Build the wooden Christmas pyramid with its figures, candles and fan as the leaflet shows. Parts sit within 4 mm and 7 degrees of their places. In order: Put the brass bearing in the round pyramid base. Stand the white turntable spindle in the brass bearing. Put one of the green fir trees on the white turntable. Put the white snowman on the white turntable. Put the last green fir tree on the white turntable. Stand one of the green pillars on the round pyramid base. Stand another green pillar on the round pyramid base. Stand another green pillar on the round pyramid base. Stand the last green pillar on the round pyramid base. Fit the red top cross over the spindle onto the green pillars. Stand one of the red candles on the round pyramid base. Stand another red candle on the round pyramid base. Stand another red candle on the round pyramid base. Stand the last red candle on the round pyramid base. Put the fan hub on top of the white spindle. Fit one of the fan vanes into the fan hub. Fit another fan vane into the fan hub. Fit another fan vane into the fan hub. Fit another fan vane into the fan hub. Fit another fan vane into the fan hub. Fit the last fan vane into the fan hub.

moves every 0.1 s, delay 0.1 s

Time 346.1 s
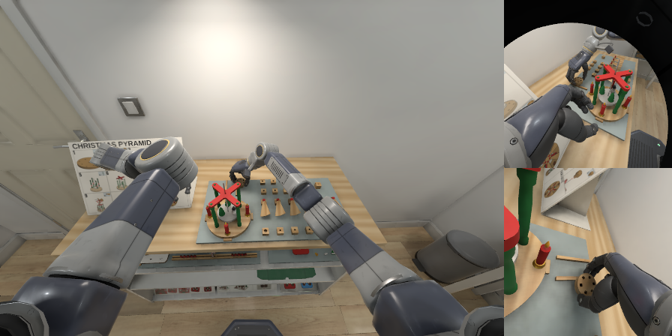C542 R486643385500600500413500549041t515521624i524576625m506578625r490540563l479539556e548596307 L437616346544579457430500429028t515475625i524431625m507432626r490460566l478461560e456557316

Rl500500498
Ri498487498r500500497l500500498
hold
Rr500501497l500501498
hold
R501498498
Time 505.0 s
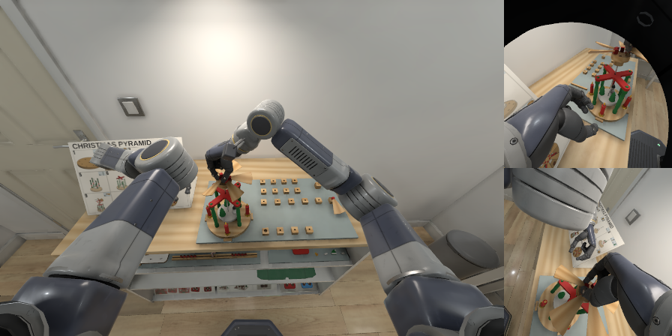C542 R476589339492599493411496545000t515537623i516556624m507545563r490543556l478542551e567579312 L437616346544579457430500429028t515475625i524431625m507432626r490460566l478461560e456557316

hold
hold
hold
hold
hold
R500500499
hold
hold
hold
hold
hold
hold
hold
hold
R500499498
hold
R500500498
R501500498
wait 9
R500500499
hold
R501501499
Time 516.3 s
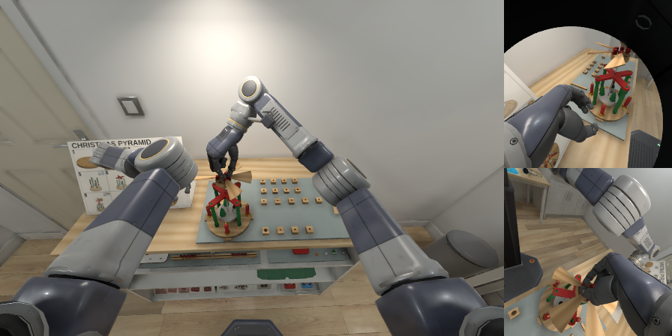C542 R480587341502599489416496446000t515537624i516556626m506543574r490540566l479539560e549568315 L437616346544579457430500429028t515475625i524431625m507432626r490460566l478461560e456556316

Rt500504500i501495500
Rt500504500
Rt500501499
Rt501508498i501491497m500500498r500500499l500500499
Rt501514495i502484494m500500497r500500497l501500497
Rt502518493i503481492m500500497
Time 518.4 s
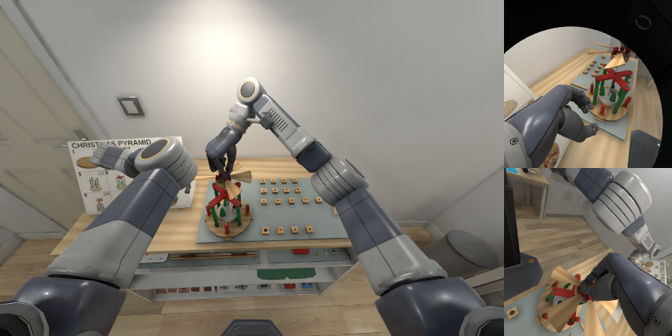C542 R479588341502599489416496446000t514541625i517550625m506544571r490541563l478539557e548568315 L437616346544579457430500429028t515475625i524431625m507432626r490460566l478461560e456556316

R501500499t502505498i501498499m500500502r500500502
R501501499t503516494i503486494m501500500r499500500l501500500
Rt503520492i503481492m500500497r500500497l500500498
hold
R501500499t503518493m500500497r500500497l500500498
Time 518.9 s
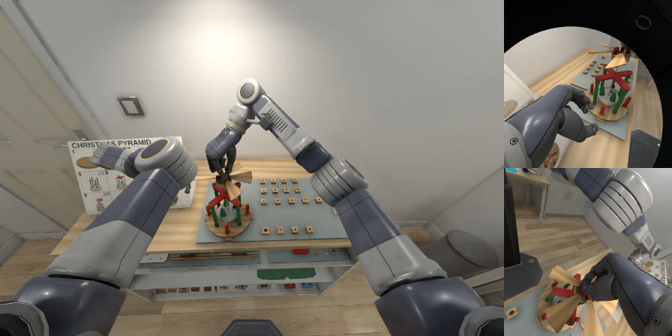C542 R479588341502599489416496446000t513543624i519551625m506544570r490541562l479539556e548569315 L437616346544579457430500429028t515475625i524431625m507432626r490460566l478461560e456556316

Rm500500497r500500497l501501498
Rm500500497l501501498
Rm500500497r500501497l500501498
Rm500500497l500500498
Rl500500498
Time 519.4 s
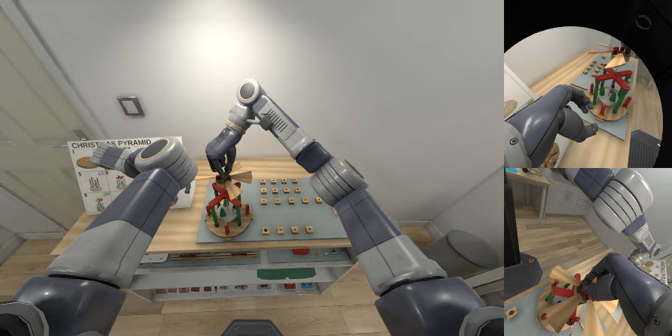C542 R479588342502599489416496446000t512543624i518551625m506544565r490541558l479541553e548569315 L437616346544579457430500429028t515475625i524431625m507432626r490460566l478461560e456556316

Rm500501498r499501499l500501498
Rr499501499
Rm500501499
R501498498r500501499
R501494498
R502489498
R502484498
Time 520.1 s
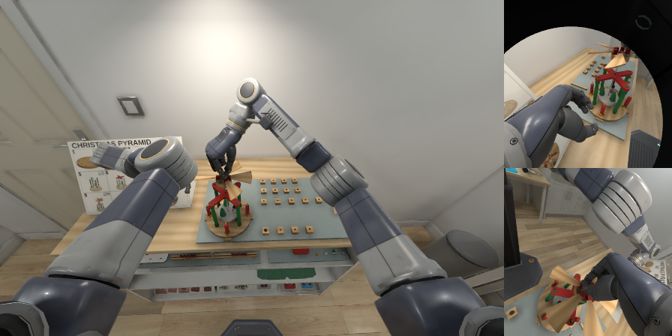C542 R479587341502599489416496446000t512543624i518551625m506545563r490543556l478542551e548568315 L437616346544579457430500429028t515475625i524431625m507432626r490460566l478461560e456556316

R508484499501501500500t504516494i501484493m500500501
R518488502501504500500t503508497i500491496m500499504r500500503l500499501
R530493506502508500500t503497500i498502499m500499506r500498508l501498506
R540498508502510500500t502492500i495508500m500498508r500498506l501498505e536506498
R545502508502511500500t502492500i498508500m500499507r500499503l500499503
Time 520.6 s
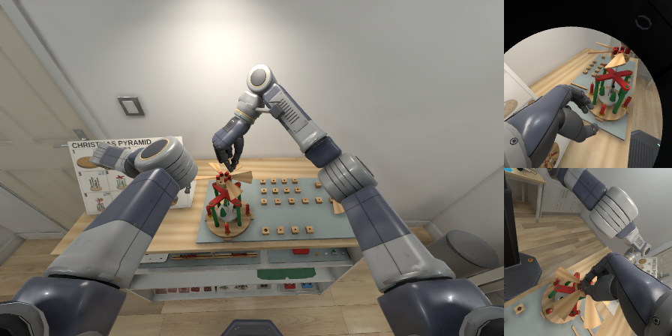C542 R486581343501600491412497452000t513542624i518551625m506544566r490542559l478540553e554567315 L437616346544579457430500429028t515475625i524431625m507432626r490460566l478461560e456556316

R546503508502511500500m500500506r500500502l500500502
R546502508502511499500t500495500i499505500m500500502r500500502l500500502e536507491
R545501508503511499500m500501501e540499489
R545502508503511500500t500496500i499504500r500500502l500500502
R546501509502512500500e532501487
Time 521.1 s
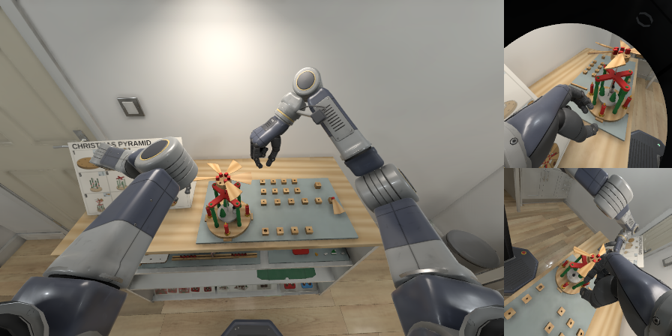C542 R511583349500600495404499472004t515533624i516560625m506543574r490541564l479539558e576571311 L436616346544579457430500429028t515475625i524431625m507432626r490460566l478461560e456557316

R545501509502511500500t500497500i499503500
R544504509502511500500r500499501l500500501
R543508509502510499500t501498500i500503500
R542512508502507499500i500502500e520505486
R539518507501504500500
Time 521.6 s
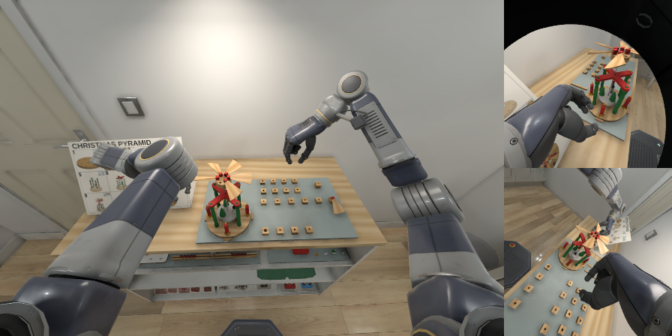C542 R539585355500600500400500494010t515529624i515564625m506544574r490540566l478539560e594574301 L436616346544579457430500429028t515475625i524431625m507432626r490460566l478461560e456557316

R537523505
R535527504
R534530504
R534530504e508507491
R534530504
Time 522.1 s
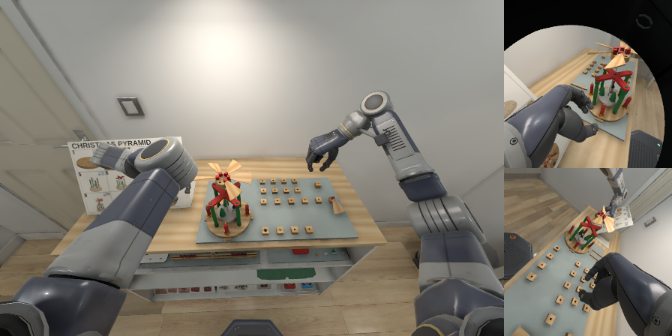C542 R557598358499600500400499496011t515529624i515565625m506544574r490540566l478539560e599580295 L436616346544579457430500429028t515475625i524431625m507432626r490460566l478461560e456557316

R534530504
R535530504
R534530504
R533530504
R528529504
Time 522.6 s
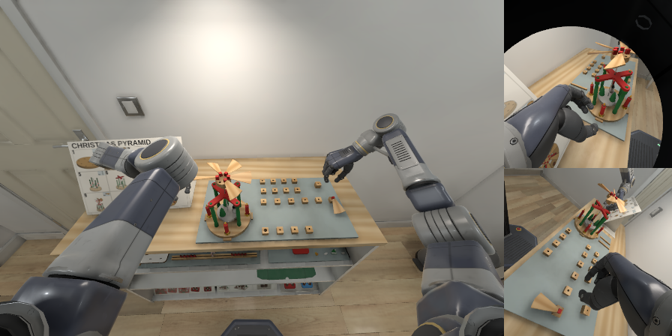C542 R579617361499600500400499496011t515529624i515565625m506544574r490540566l478539560e601583292 L436615346544579457430500429028t515475625i524431625m507432626r490460566l478461560e456556316

R519526503
R510523501
R504521500
R501520499e497503501
R499520499
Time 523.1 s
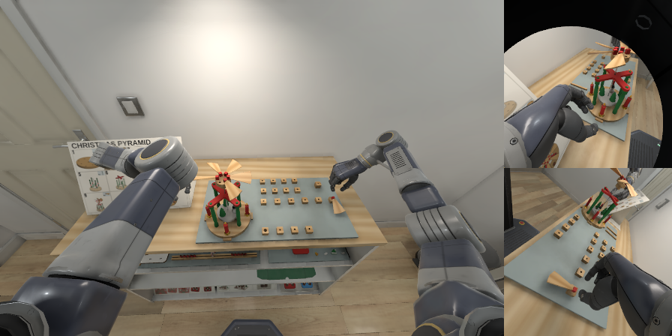C542 R587630363499600500400499496011t515529624i515565625m506544574r490540566l478539560e599584293 L436616346544579457430500429028t515475625i524431625m507432626r490460566l478461560e456556316

R500518499
R500514499
R500508499
R499503499
hold
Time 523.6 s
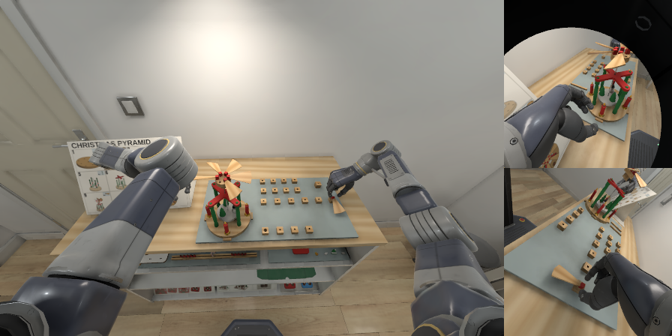C542 R587639363500600500400500496011t515529624i515565625m506544574r490540566l478539560e598586294 L436615346544579457430500429028t515475625i524431625m507432626r490460566l478461560e456556316

hold
hold
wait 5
R498498498
hold
hold
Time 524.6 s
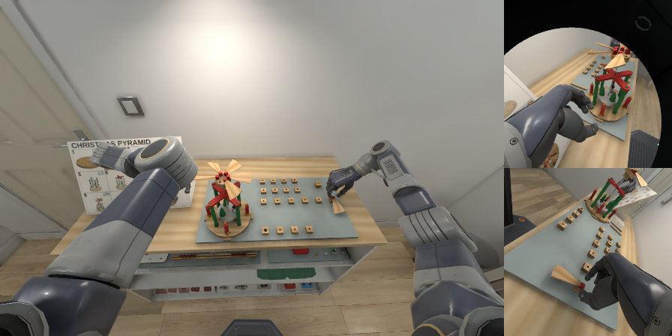C542 R587639363500600500400500496011t515529624i515565625m506544574r490540566l478539560e598587294 L436615346544579457430500429028t515475625i524431625m507432626r490460566l478461560e456556316

hold
Rt500502500i500499500
R499500498t500506499i501494499m500500498r500501498l501500498
R499502497t500501500i500499500m500499500r500501500l501500500
R500503497500501499500t500504499i500496499m500500499r500500499l500500499
R500503497t500499500i500501500m500500501r500500501l500500501
R499503497t500503499i500496499m500500499r500500499l500500499
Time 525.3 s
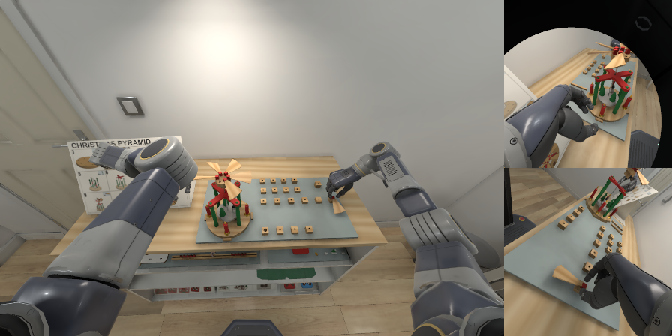C542 R587641363501600500400501497005t515532623i516561624m506544573r490540565l479539559e598587293 L436615346544579457430500429028t515475625i524431625m507432626r490460566l478461560e456556316

R499503497t500498501i500502501m500500501r500500501l500500501
R499502498t500504499i500496499m500500499r500500499l500500499
Rt501510497i502491497m500500497r500500497l500500498
R499500499t500500501i499500500m500500501r500500501l500500501
Rt500501500i500498500m499500500r500500499l501500500
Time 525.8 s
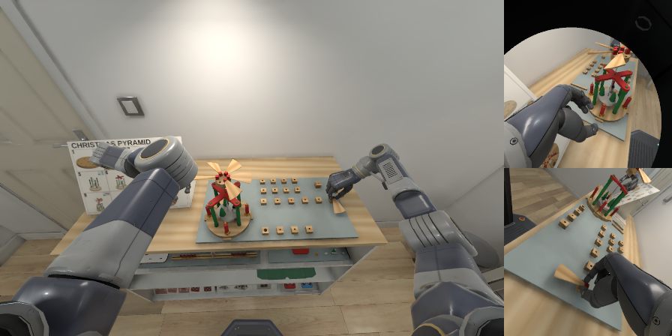C542 R587642362501600500400501497000t516536623i516558624m507544572r490540564l479539558e598588292 L436615346544579457430500429028t515475625i524431625m507432626r490460566l478461560e456556316

Rt500503499i500496499m500500497r500500497l500500498
Rt500504499i500496499m500500497r500500497l501500497
Rt500501500i500499500m500500497r500500497
Rt500499500i500500501m500500497r500501498l500501498
Rt500499500i500501500m500500498
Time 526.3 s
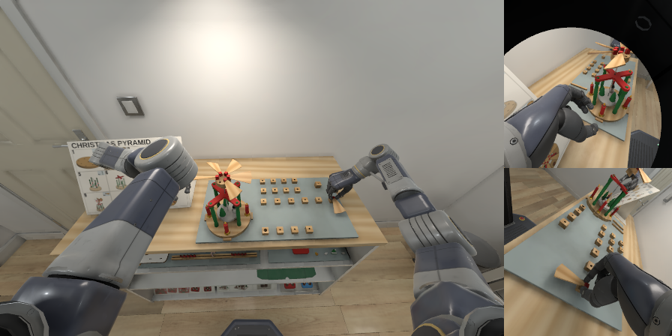C542 R587642362501600500400501497000t515536623i516558624m506544570r490540562l479539556e598588292 L436615346544579457430500429028t515475625i524431625m507432626r490460566l478461560e456556316

Rt500499501r500501500l500501500
Rm500500501r500500501l500500501
Rt500498501i500502501m500500506r500499506l500499505
Rm500500502r500500502l500499502
Rm500500502r500500502l500500502
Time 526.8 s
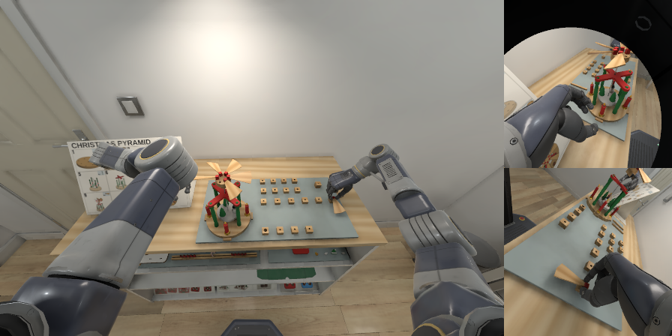C542 R587642362501600500400501497003t515534624i516560625m506543571r490540564l479539558e598588292 L436615346544579457430500429028t515475625i524431625m507432626r490460566l478461560e456556316

Rt500501500m500500502r500500502l500500501
Rt500506499i500495499m500500502r500500501
Rt500502500i500498500m500500502r500500501
Rt500504499i500496499
Rt501509497i502490497m500500498r500500498l500500498
Rt501515495i502485494m500500497r500500497l501500497
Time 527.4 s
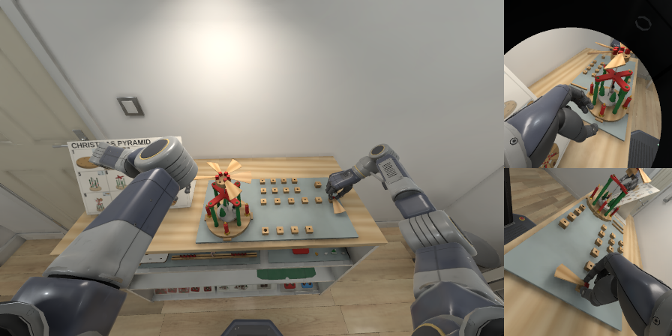C542 R587642362501600500400501497001t515536624i516559625m507544574r490541565l478539559e598588293 L436615346544579457430500429028t515475625i524431625m507432626r490460566l478461560e456556316

Rm500500497
Rt501515495i502485494m500500497r500500497l501501498
Rm500500497r500500497l500500498
Rm500500497l500500498
Rm500500497r500500497l500500498
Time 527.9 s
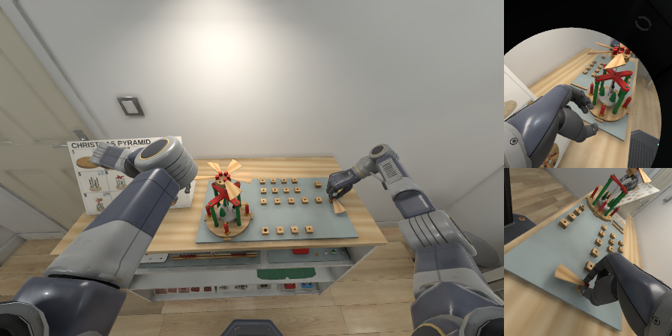C542 R587642362501600500400501497000t515537624i516557625m507544569r490541561l479540555e598588292 L436615346544579457430500429028t515475625i524431625m507432626r490460566l478461560e456556316

hold
Rm500500497r500501497l500501498
hold
Rm500500497l500501498
R499498498m500501498r499501499
R499497498
R499496498
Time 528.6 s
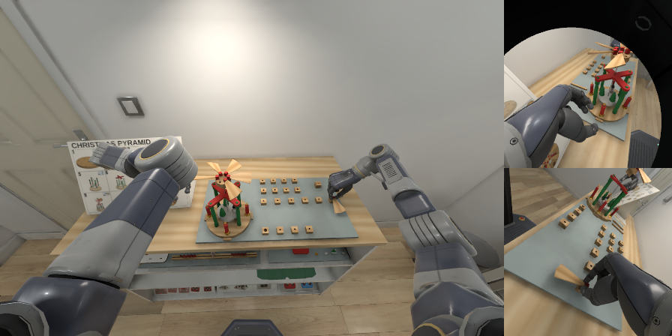C542 R587642362501600500400501497000t515537624i516557625m507544564r490541557l478541551e598588292 L436615346544579457430500429028t515475625i524431625m507432626r490460566l478461560e456556316

R499494498t502515495m500500499r500501499l500501500
R499493498
R499494498
R499492498
R500489499
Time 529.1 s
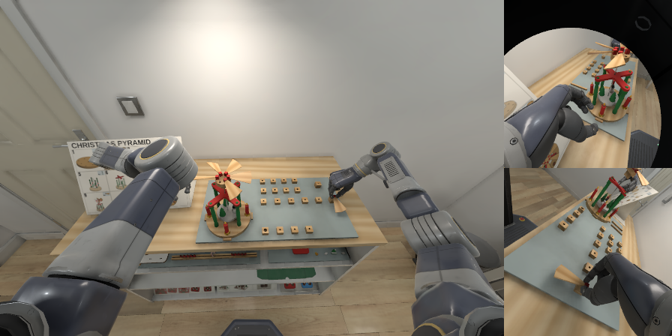C542 R587640362501600500400501497000t515538624i516557625m507545562r490543556l478542551e599588292 L436615346544579457430500429028t515475625i524431625m507432626r490460566l478461560e456556316

R500487499
R499485498
R499485498
R499488498
R499492498
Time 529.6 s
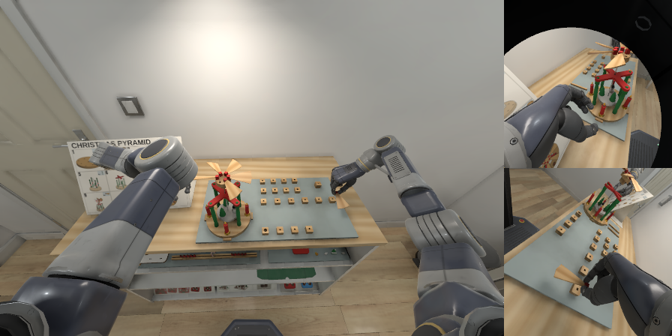C542 R587633362501600500400501497000t515538624i516557625m507545562r490543556l478542551e600586292 L436615346544579457430500429028t515475625i524431625m507432626r490460566l478461560e456556316

R499496499
hold
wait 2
R499499498
hold
hold
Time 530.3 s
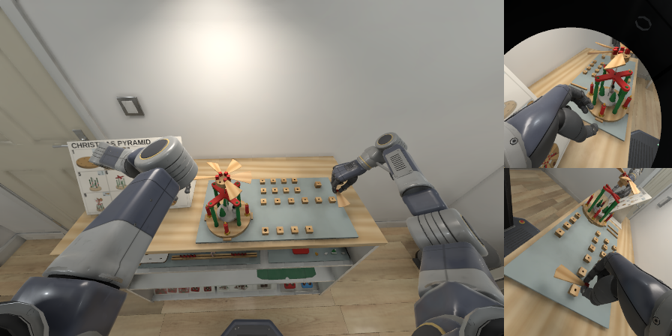C542 R587631362501600500400501497000t515538624i516557625m507545562r490543556l478542551e600585292 L436615346544579457430500429028t515475625i524431625m507432626r490460566l478461560e456556316

R493492498
R486484498
R479475497500501500500e502495499
R474469495500502500500
R472466494500502500500
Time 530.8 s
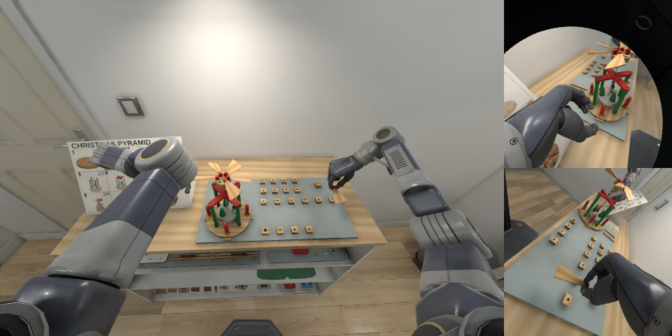C542 R580623362501600500400501498000t515538624i516557625m507545562r490543556l478542551e601585291 L436615346544579457430500429028t515475625i524431625m507432626r490460566l478461560e455556316

R472466494
R472467495499502501500
R471467496e497489508
R471467496500501500500
R471467496500502500500
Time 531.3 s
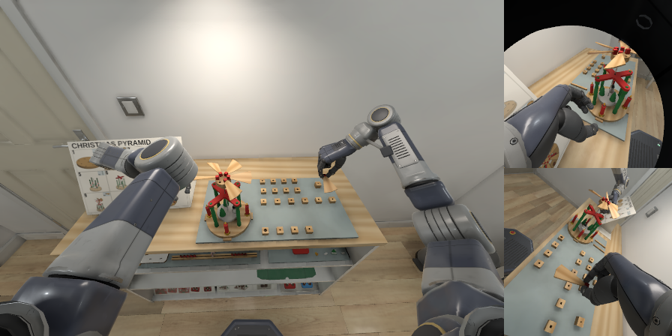C542 R564604359500600500400500501000t515538624i516557625m507545562r490543556l478542551e601582293 L436616346544579457430500429028t515475625i524431625m507432626r490460566l478461560e456556316

R471466496t503515494i503486495
R471466496500501501500
R471469496500502501500
R470474495499502500500e491485510
R467480493499504500500
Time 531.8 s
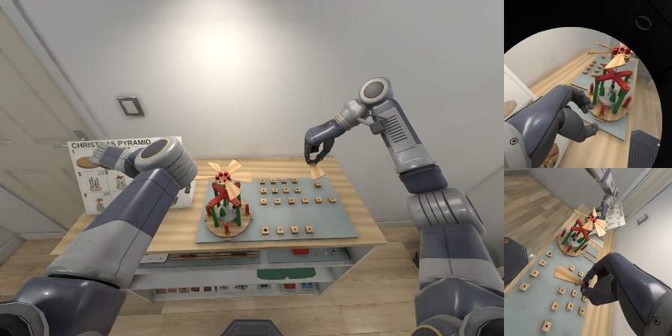C542 R548587358500600499400500505000t516539623i518558625m507545562r490543556l478542551e597575298 L436615346544579457430500429028t515475625i524431625m507432626r490460566l478461560e456556316

R464485491499507500500
R461490491499508501500
R459493490499508501500
R458496490499508500500e488498508
R458496490499508500500
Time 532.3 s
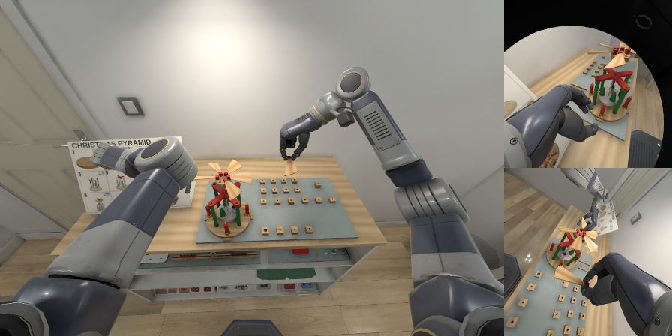C542 R527580354500600497402500518000t516539623i518558625m507545562r490543556l478542551e592573303 L436616346544579457430500429028t515475625i524431625m507432626r490460566l478461560e456556316

R459495490498508501500
R460495490498508501500
R460495490499508501500e483493510
R459495490499508501500
R458495489499508501500
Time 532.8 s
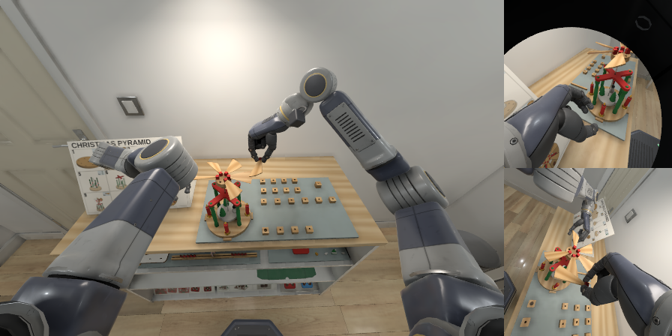C542 R501577348498600493406500534000t516539623i518558625m507545562r490543556l478542551e581569309 L436615346544579457430500429028t515475625i524431625m507432626r490460566l478461560e456556316

R458497488499508500500t503513495i501484494
R461499488499507500500
R466500488500506501500e481493506
R473503489500505501500
R479507490500504501500
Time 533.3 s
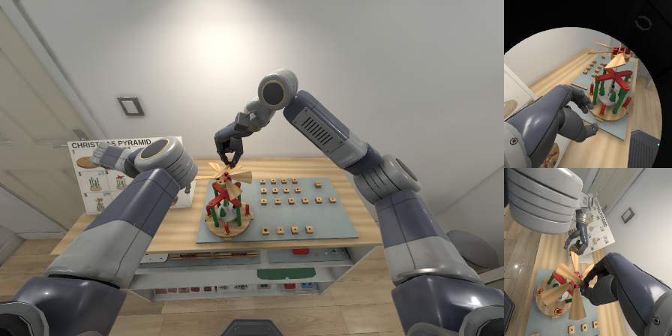C542 R482577343497600492411501545000t517538623i516558625m507545562r490543556l478542551e572566313 L437615346544579457430500429028t515475625i524431625m507432626r490460566l478461560e456556316

R484510491499503500500
R488509493
R493509495500501501500
R497509497
R500509499
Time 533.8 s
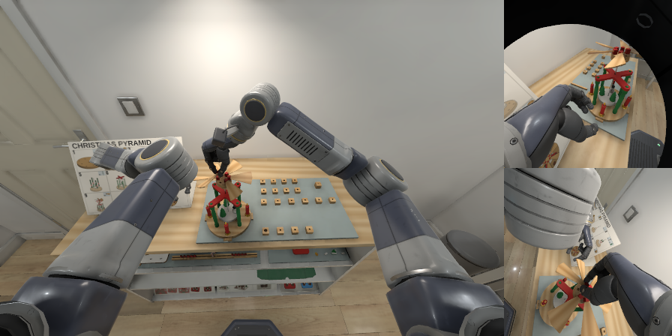C542 R475583340496600491413501549000t517538623i516558625m507545562r490543556l478542551e567568314 L437616346544579457430500429028t515475625i524431625m507432626r490460566l478461560e456557316

R500509499t501513495
R501507499
R501505499
hold
hold
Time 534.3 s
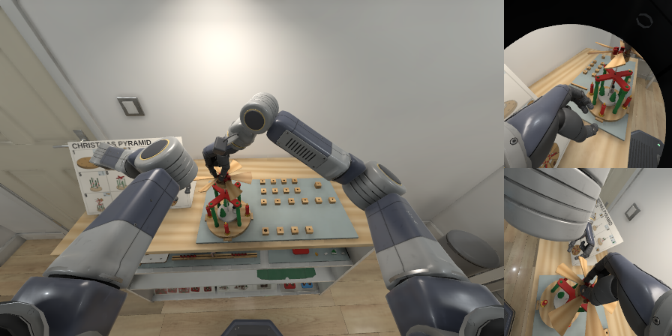C542 R475587340496600491413500549000t517538623i516557625m507545562r490543556l478542551e567571313 L437616346544579457430500429028t515475625i524431625m507432626r490460566l478461560e456557316

hold
hold
Rt500513495
hold
hold
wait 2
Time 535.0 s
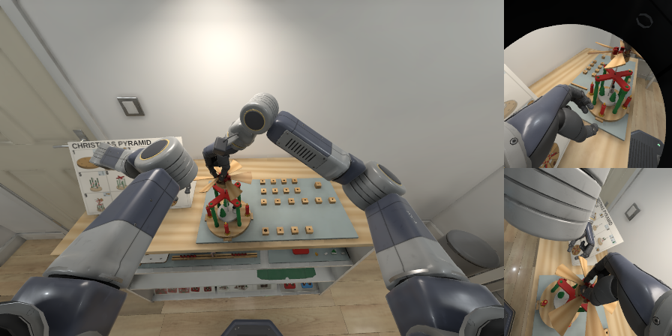C542 R475587340496600491413500549000t516538623i516557625m507545562r490543556l478542551e567571313 L437616346544579457430500429028t515475625i524431625m507432626r490460566l478461560e456557316

hold
hold
hold
R501500499
R502500499
R502500499
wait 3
R501500499501499500500
R502500498501498501500
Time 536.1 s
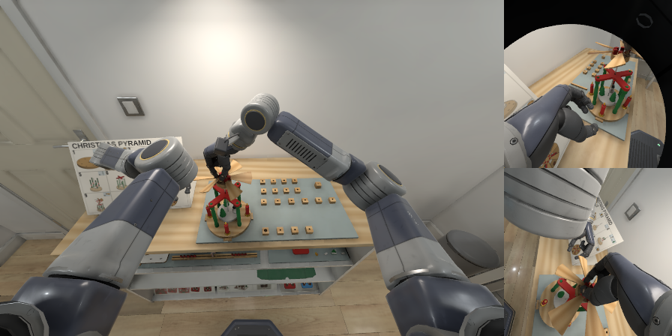C542 R475588340496600491413500549000t516538623i516557625m507545562r490543556l478542551e568571313 L437616346544579457430500429028t515475625i524431625m507432626r490460566l478461560e456557316

R502500498501498502500
R501500499501499503500
R501501499501499502500
R502501498501498502500
R501501498501498502500e505503498
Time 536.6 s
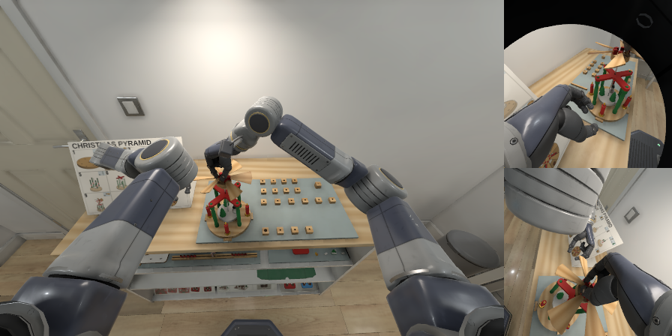C542 R475588340493600493412497546000t516538623i516557625m507545562r490543556l478542551e569573313 L437616346544579457430500429028t515475625i524431625m507432626r490460566l478461560e456557316

R501501499501498502500
hold
hold
hold
hold
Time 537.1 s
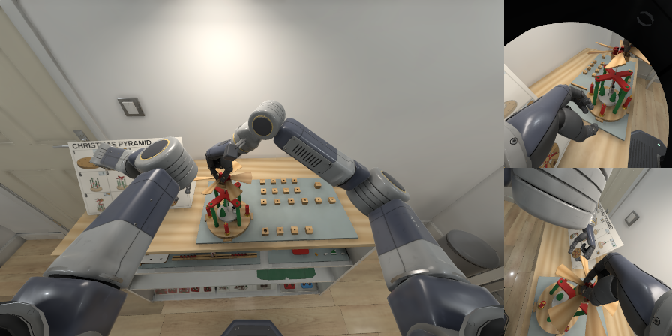C542 R475589340490599494410494544000t516538623i516557625m507545562r490543556l478542551e571575312 L436616346544579457430500429028t515475625i524431625m507432626r490460566l478461560e456557316

hold
hold
hold
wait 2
R499500498
Rt500513495i503484493
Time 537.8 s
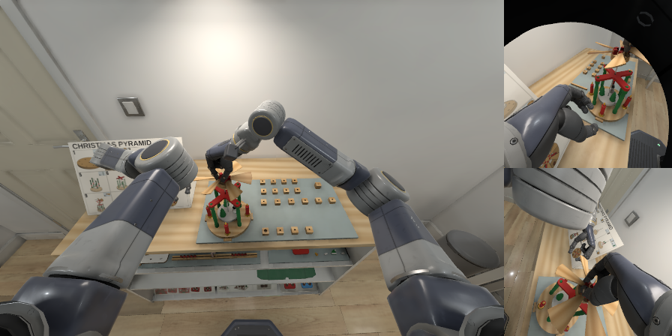C542 R475589340490599494410494544000t516538623i516557625m507545562r490543556l478542551e571575312 L437616346544579457430500429028t515475625i524431625m507432626r490460566l478461560e456557316

R499500499
R500499499
hold
Ri502486494
hold
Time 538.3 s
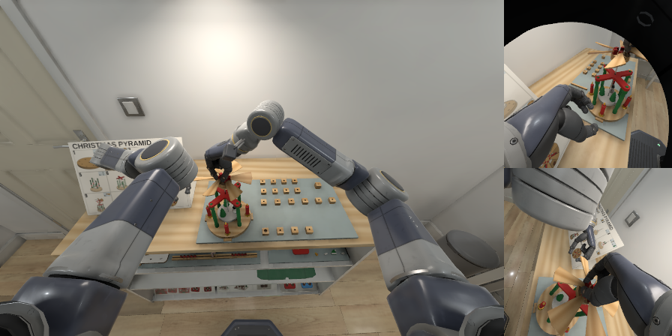C542 R475589340490599494410494544000t514537623i516556624m507545562r490543556l478542551e570575312 L437616346544579457430500429028t515475625i524431625m507432626r490460566l478461560e456557316

hold
hold
hold
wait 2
R500500499500501500500t503515495
R500500498500503499500
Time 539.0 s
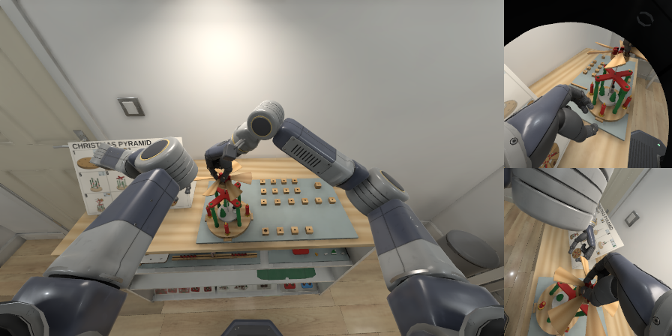C542 R475589340490599494411494544000t514537623i516556624m507545562r490543556l478542551e570575312 L437616346544579457430500429028t515475625i524431625m507432626r490460566l478461560e456557316

R501500498499503499500
R501499499499503499500
R500499499499503499500
R500499498499503499500
R500500499499503499500
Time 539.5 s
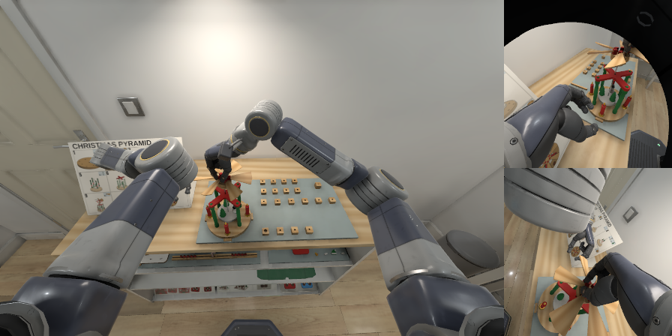C542 R475589340492599493413496549000t515537624i516557624m507545562r490543556l478542551e569574312 L437616346544579457430500429028t515475625i524431625m507432626r490460566l478461560e456557316

R500500499500502499500
R501499499500502500500
R501499498
hold
hold
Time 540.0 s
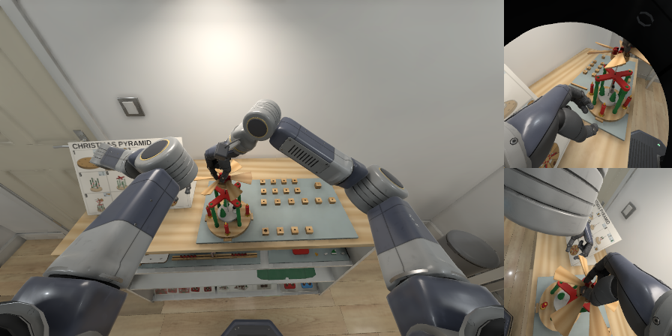C542 R475589340492599492415498552000t515537624i516557624m507545562r490543556l478542551e569573313 L437616346544579457430500429028t515475625i524431625m507432626r490460566l478461560e456557316

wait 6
R501500500
hold
R501501499
hold
R500501499
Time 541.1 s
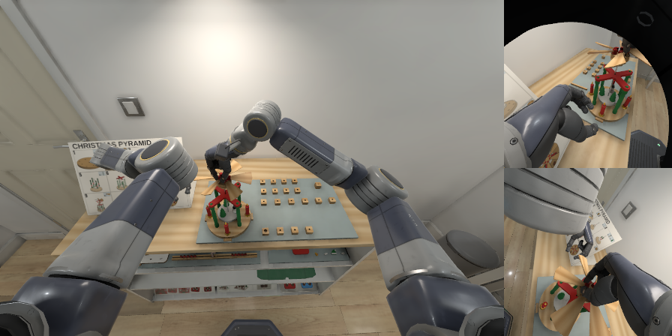C542 R475590340492599492415498552000t515537624i516557624m507545562r490543556l478542551e569574312 L437616346544579457430500429028t515475625i524431625m507432626r490460566l478461560e456557316

R500500499
hold
Rt503515495i502487495
hold
hold
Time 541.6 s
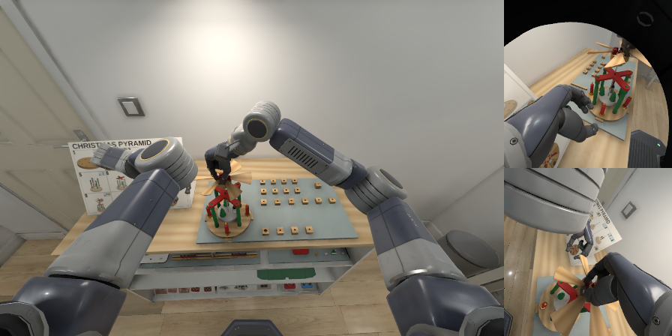C542 R475590340492599492415498552000t515537624i516557625m507545562r490543556l478542551e569574312 L437616346544579457430500429028t515475625i524431625m507432626r490460566l478461560e456557316

hold
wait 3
R501500498
hold
hold
R500500499501500499500
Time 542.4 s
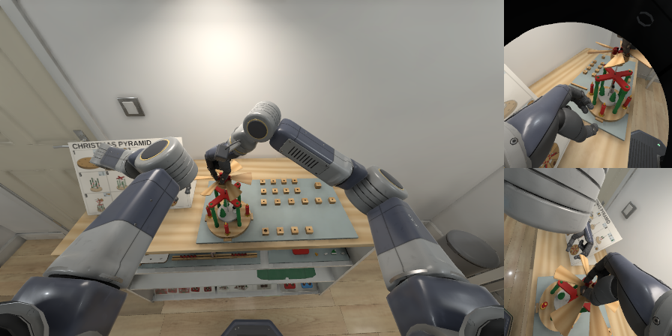C542 R475590340492599492415498552000t515537624i516557625m507545562r490543556l478542551e569574312 L437616346544579457430500429028t515475625i524431625m507432626r490460566l478461560e456557316

R500501498
R500501497501500499500
hold
R500500498501500500500
R500500498502500499500
